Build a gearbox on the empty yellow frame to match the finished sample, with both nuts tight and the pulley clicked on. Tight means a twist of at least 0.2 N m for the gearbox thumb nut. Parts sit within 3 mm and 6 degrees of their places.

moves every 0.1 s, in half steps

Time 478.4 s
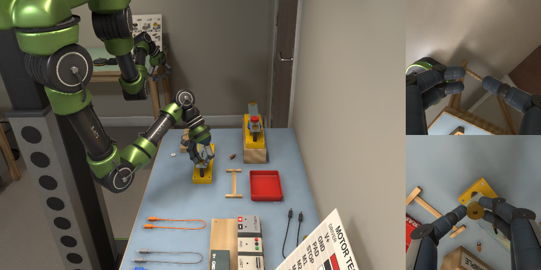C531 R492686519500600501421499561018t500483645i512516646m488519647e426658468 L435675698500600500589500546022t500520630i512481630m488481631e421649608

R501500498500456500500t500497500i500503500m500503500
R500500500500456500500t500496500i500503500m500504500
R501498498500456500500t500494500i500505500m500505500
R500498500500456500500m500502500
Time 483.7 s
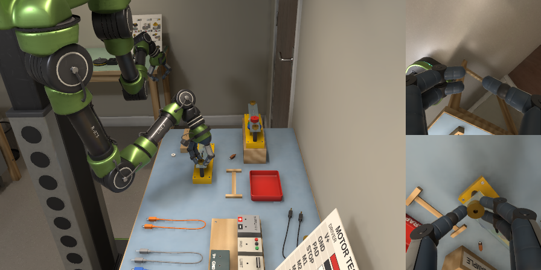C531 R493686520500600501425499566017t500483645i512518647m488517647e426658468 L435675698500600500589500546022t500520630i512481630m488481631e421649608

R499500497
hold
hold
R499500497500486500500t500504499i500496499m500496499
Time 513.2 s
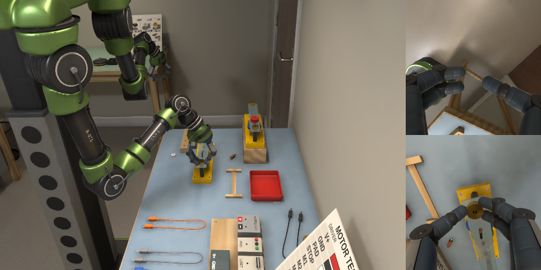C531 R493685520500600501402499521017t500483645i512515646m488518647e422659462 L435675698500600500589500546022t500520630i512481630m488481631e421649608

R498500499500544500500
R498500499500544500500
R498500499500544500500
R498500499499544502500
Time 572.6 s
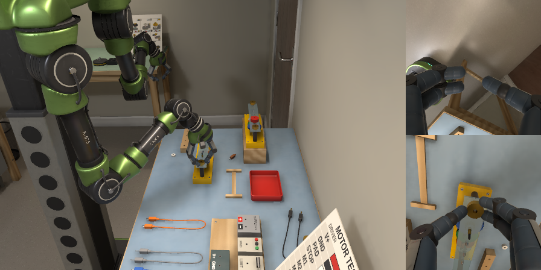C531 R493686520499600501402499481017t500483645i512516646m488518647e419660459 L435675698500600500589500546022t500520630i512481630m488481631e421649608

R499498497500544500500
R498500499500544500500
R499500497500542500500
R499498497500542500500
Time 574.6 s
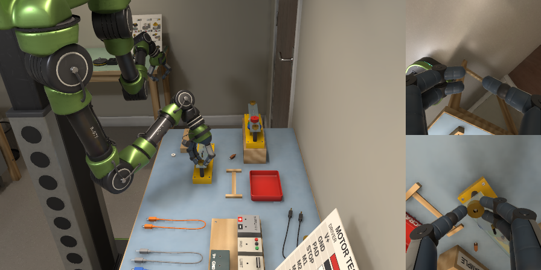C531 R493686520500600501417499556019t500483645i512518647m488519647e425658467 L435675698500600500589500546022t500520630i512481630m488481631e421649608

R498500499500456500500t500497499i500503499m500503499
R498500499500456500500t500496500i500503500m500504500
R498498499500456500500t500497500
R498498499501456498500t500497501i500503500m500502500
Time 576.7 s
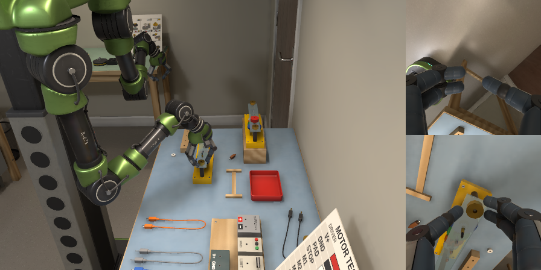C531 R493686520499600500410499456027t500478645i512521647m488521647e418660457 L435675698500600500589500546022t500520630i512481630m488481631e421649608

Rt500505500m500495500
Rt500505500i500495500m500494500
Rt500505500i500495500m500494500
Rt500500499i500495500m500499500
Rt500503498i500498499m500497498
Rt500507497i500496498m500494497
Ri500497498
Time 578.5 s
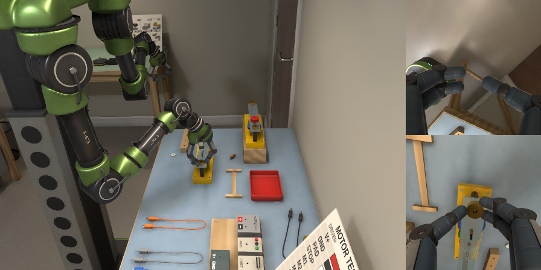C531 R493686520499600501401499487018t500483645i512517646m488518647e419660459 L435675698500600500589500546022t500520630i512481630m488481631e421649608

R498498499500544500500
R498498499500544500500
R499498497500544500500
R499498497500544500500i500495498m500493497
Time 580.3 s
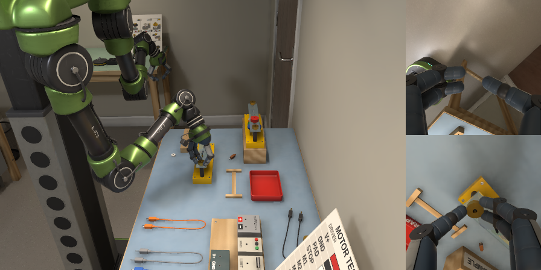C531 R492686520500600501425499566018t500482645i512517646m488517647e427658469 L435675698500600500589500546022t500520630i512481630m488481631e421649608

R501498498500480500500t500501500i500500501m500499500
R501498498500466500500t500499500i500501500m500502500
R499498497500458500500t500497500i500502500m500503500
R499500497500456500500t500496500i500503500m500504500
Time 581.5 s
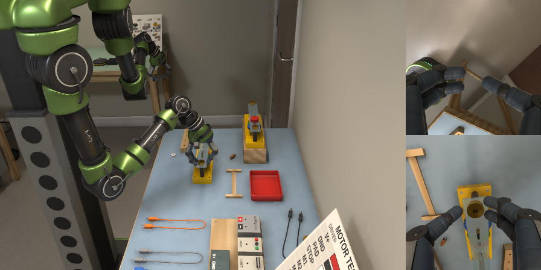C531 R493685520499600501400499503030t500476645i512523647m488523647e420660461 L435675698500600500589500546022t500520630i512481630m488481631e421649608

R498500499500456500500
R498498499500456500500
R497498501500456500500
R497500501500458500500
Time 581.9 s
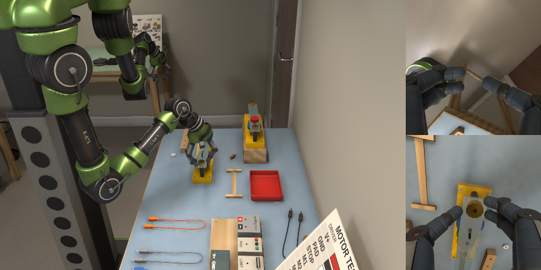C531 R493685520499600500403499477030t500476645i512523647m488523647e419660458 L435675698500600500589500546022t500520630i512481630m488481631e421649608

R498500499502458501500
R501500498503464499500
hold
hold
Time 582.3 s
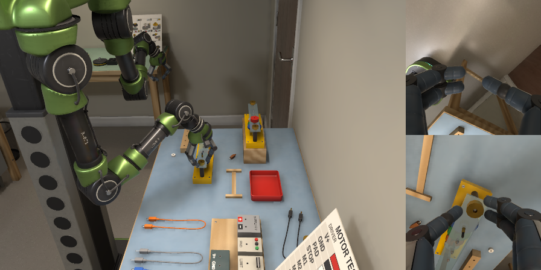C531 R493686520499600501410499457030t500476645i512523647m488523647e418660457 L435675698500600500589500546022t500520630i512481630m488481631e421649608

R498498499500498500500
hold
hold
Rt500504501i500495500m500495500
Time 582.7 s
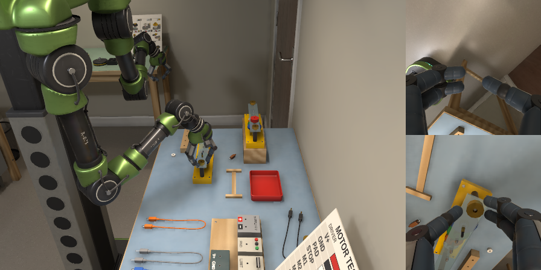C531 R493686521499600500410499456030t500476645i512523647m488523647e418660457 L435675698500600500589500546022t500520630i512481630m488481631e421649608

Rm500494500
Rt500505500i500494500m500494500
Rt500506500i500494500m500494500
Rt500506499i500497499m500498499
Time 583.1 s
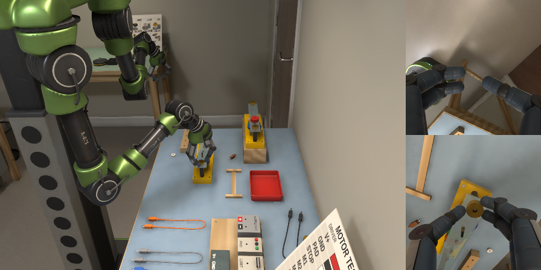C531 R493686521499600500410499456020t500481646i512518647m488518647e418660457 L435675698500600500589500546022t500520630i512481630m488481631e421649608

Rt500501499i500498499m500497499
Rt500504498i500496498m500495498
Rt500507497i500493498m500492498
Rt500509497i500492497m500491497
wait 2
R499498497500514500500i500493498
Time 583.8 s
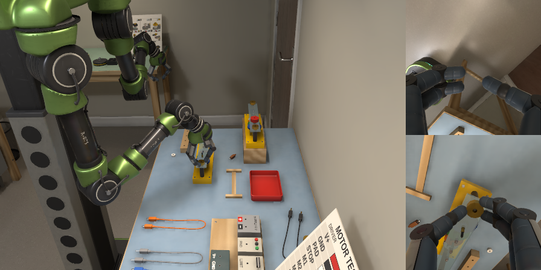C531 R493686521499600501410499456017t500483645i512517646m488517647e418660457 L435675698500600500589500546022t500520630i512481630m488481631e421649608

R499498497500530500500
R499498497500540500500
R501500498500544500500
R499500497500544500500
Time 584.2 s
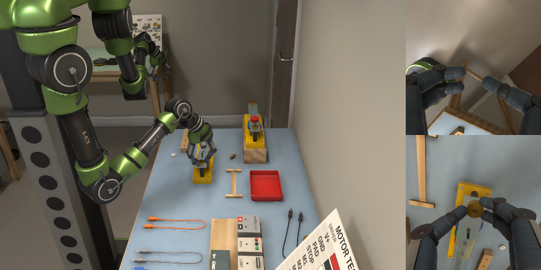C531 R493686520499600501402499478017t500483645i512517647m488517647e419660458 L435675698500600500589500546022t500520630i512481630m488481631e421649608

R499500497500544500500
R499498497500544500500
R499498497498544499500
R499498497498542499500
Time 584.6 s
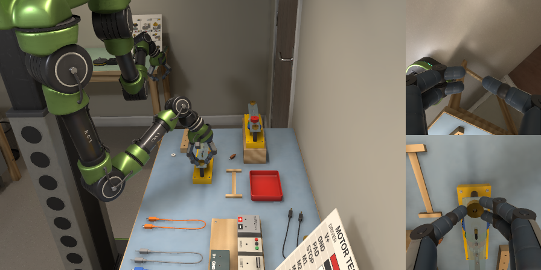C531 R493686520499600501400499504017t500483645i512517647m488517647e420660460 L435675698500600500589500546022t500520630i512481630m488481631e421649608

R500498496500542500500
R499498497500544500500
R499500497500544500500
R499500497500544500500
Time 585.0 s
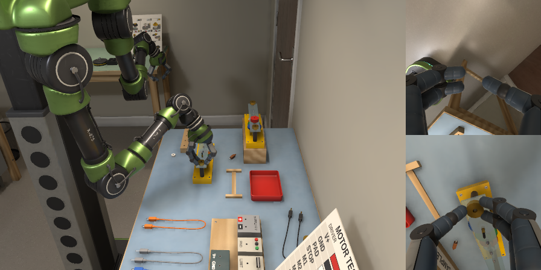C531 R493686520499600501405499530017t500483645i512517647m488517647e422659463 L435675698500600500589500546022t500520630i512481630m488481631e421649608

R499498497500544500500
R499498497500544500500
R499498497498544499500
R499498497498542499500
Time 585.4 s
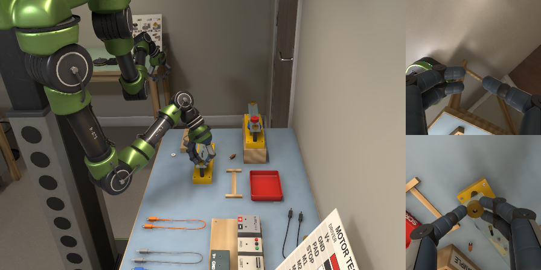C531 R493686520500600501416499554017t500483645i512517647m488517647e425659466 L435675698500600500589500546022t500520630i512481630m488481631e421649608

R501498498500540500500
R501498498500528500500
hold
hold
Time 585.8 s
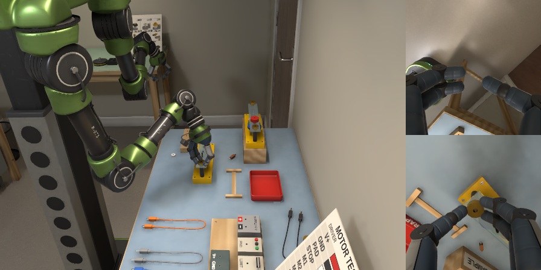C531 R493686520500600501425499566017t500483645i512517647m488517647e427658469 L435675698500600500589500546022t500520630i512481630m488481631e421649608

hold
R501500498500486500500t500506498i500494498m500494498
R501500498500470500500t500502499i500498499m500498499
R501498498500460500500t500499500i500501500m500501500
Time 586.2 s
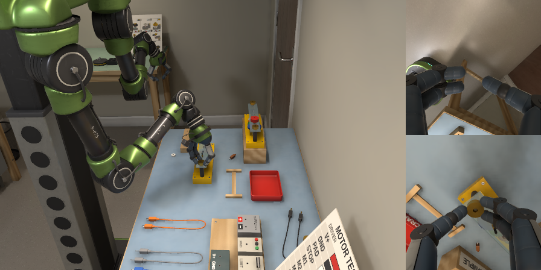C531 R493686520500600501419499559018t500483645i512518647m488518647e426658468 L435675698500600500589500546022t500520630i512481630m488481631e421649608

R501498498500456500500t500498500i500502500m500502500
R499498497501456498500t500496500i500502500m500503500
R499498497501456498500t500495500i500503500m500504500
R497498497500456500500t500495500i500504499m500505499
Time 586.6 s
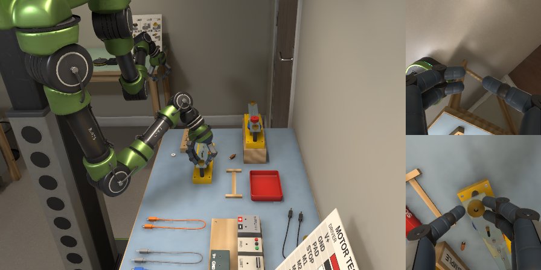C531 R493685520500600501407499536026t500478645i512522647m488521647e424659465 L435675698500600500589500546022t500520630i512481630m488481631e421649608

R499500497500456500500i500503499
R498500499500456500500m500502500
R498498499503456499500
R498500499502456501500t500499500
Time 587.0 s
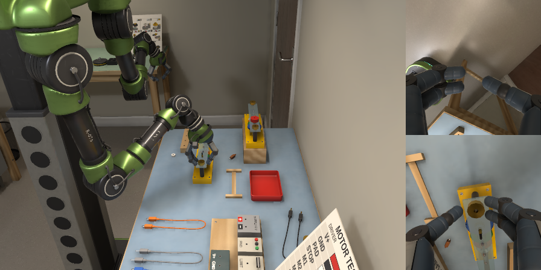C531 R493686520499600501401499510031t500476645i512524646m488524647e421659462 L435675698500600500589500546022t500520630i512481630m488481631e421649608

R498498499502456501500m500499500
R497500501500456500500
R498500499501456498500
R498500499501456498500i500499500
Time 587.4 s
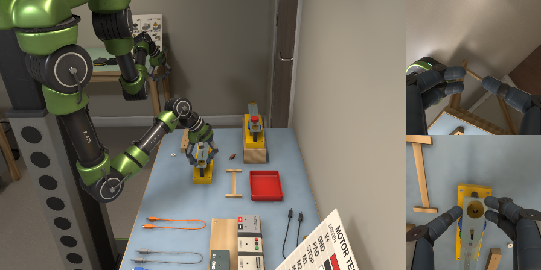C531 R493686520499600500401499483031t500475645i512524646m488524647e419660459 L435675698500600500589500546022t500520630i512481630m488481631e421649608

R498500499501458498500
R498500499500458500500
R498500499502460501500
R498498499502470501500
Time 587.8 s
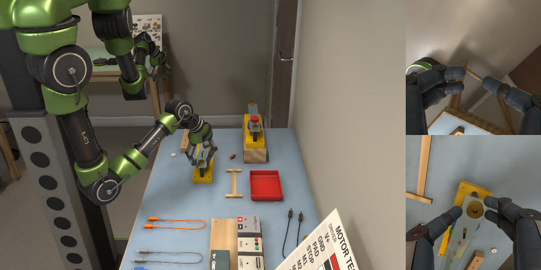C531 R493686520499600500409499459031t500475645i512523646m488524647e418660458 L435675698500600500589500546022t500520630i512481630m488481631e421649608

hold
hold
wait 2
Rt500504501i500496501m500495500
hold
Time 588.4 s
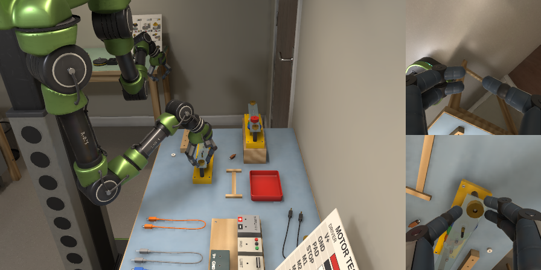C531 R493686520499600501410499456030t500476645i512523646m488523647e418660457 L435675698500600500589500546022t500520630i512481630m488481631e421649608

Rt500505500i500496500m500495500
Rt500506500i500494500m500495500
Rt500506500i500494500m500495500
Rt500506500i500495500m500500499
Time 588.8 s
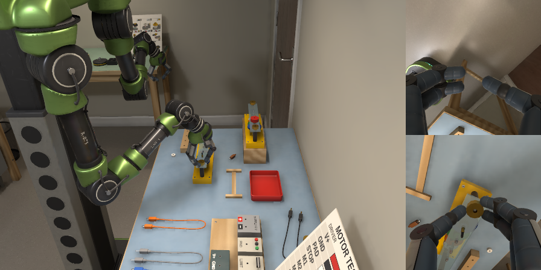C531 R493686520499600501410499456019t500482646i512518647m488519647e418660457 L435675698500600500589500546022t500520630i512481630m488481631e421649608

R500500500t500503499i500498499m500497499
Rt500506497i500496498m500494498
Rt500507496i500494497m500492498
Rt500505498i500494498m500493498
Rt500505498
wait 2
R499498497500516500500t500506498
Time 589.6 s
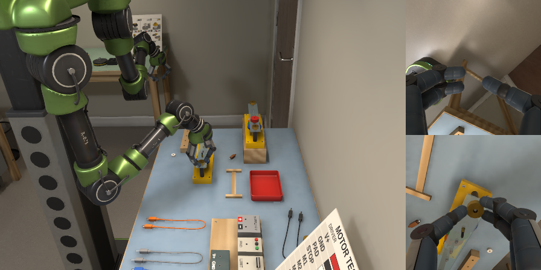C531 R493686521498600501410499456018t500483645i512517647m488518647e418660457 L435675698500600500589500546022t500520630i512481630m488481631e421649608

R499498497500530500500
R499498497500540500500
R499498497501542498500i500494498m500493498
R499500497501544498500
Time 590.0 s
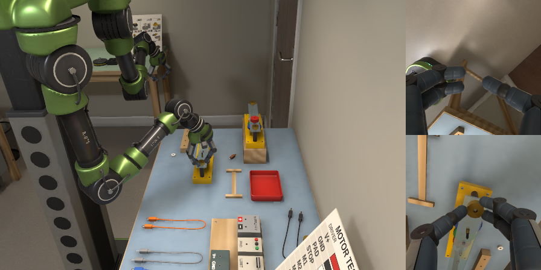C531 R493686520499600501403499474018t500483645i512517647m488518647e419660458 L435675698500600500589500546022t500520630i512481630m488481631e421649608

R499500497498544499500t500507498
R500500496498544499500
R499498497500544500500
R499498497500544500500
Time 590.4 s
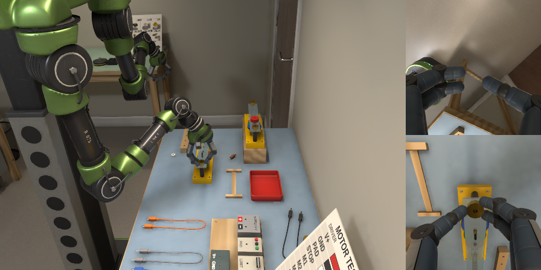C531 R493686520499600501400499501017t500483645i512517647m488518647e420660460 L435675698500600500589500546022t500520630i512481630m488481631e421649608

R499498497500544500500t500507497m500492498
R499500497500544500500t500508497i500493498
R499498497500544500500
R499498497500542500500
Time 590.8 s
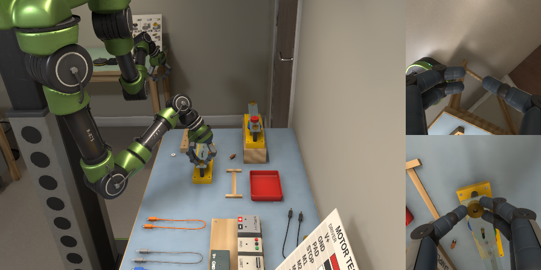C531 R493686520499600502404499527017t500483645i512517647m488518647e422659463 L435675698500600500589500546022t500520630i512481630m488481631e421649608

R499498497498542499500
R499498497498544499500
R499498497500544500500
R499498497500544500500
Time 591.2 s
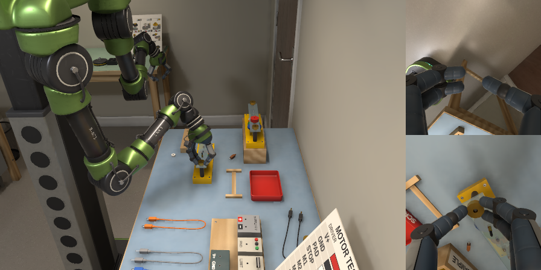C531 R493686520500600501414499551017t500483645i512517647m488518647e425659466 L435675698500600500589500546022t500520630i512481630m488481631e421649608

R499498497500542500500
R499498497500528500500
R499498497500514500500
hold
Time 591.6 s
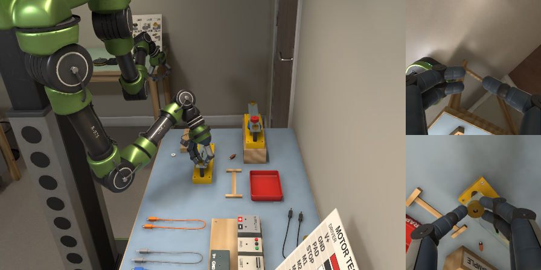C531 R493686519500600502425499566017t500483645i512517647m488518647e426658468 L435675698500600500589500546022t500520630i512481630m488481631e421649608

hold
R500498500500486500500t500505498i500495498m500494498
R500498500500472500500t500502499i500498499m500498499
R500498500500460500500t500499500i500501500m500501500
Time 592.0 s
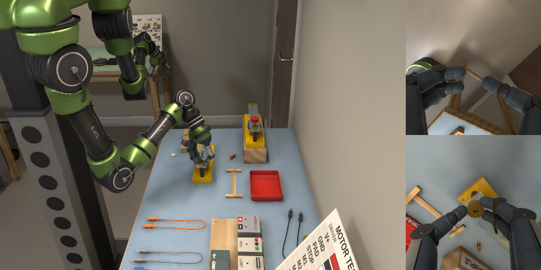C531 R493686520500600501421499561018t500483645i512517647m488518647e426658468 L435675698500600500589500546022t500520630i512481630m488481631e421649608

R500498500500458500500t500498500i500502500m500502500
R500500500500456500500t500497500i500503500m500504500
R499500497500456500500t500496500i500504500m500505500
R498500499501456498500t500495500i500504500
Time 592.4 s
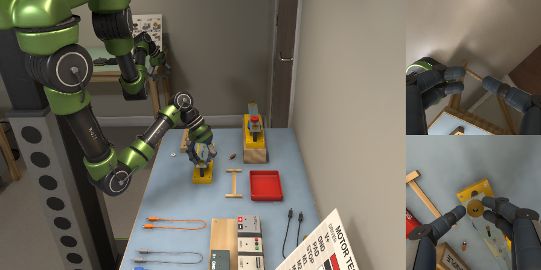C531 R493686520499600501408499538025t500480645i512521647m488522647e424659465 L435675698500600500589500546022t500520630i512481630m488481631e421649608

R498500499501458498500t500496500
R498498499501458498500t500497500m500500499
R499498497500456500500
R498500499500456500500
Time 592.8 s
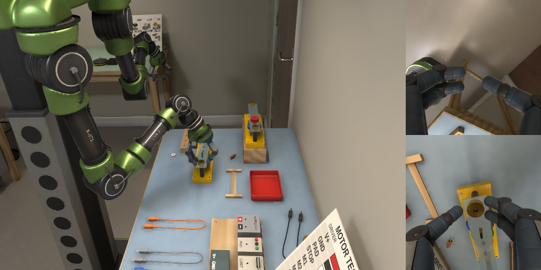C531 R493686520499600501401499513031t500476645i512524647m488523646e421659462 L435675698500600500589500546022t500520630i512481630m488481631e421649608

R498500499502456501500
R498498499502456501500
R498498499500458500500
R498498499501458498500
